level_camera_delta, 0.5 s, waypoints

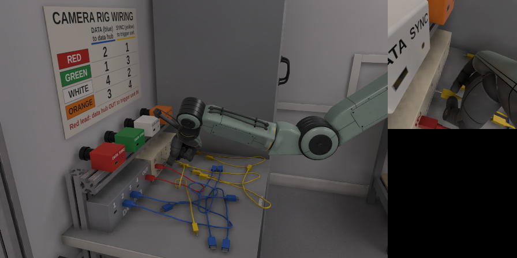R -71 478 922, -41 91 2, 38 15 91, 0, tips 22 42 129, 24 67 131, 8 54 76, -14 52 67. Camera 512, 0 36 93, 100 0 0

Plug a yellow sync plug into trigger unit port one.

R488499503500500500501t501511496i502490494m500499501r500500500
